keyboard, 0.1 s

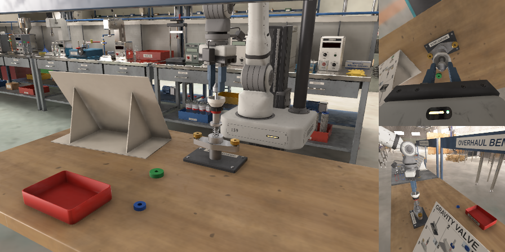R 79 176 910, 0 100 0, 63 0 -77, 30. Base. Camera 420, 0 31 95, 100 1 0

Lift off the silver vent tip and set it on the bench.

> r1 e7
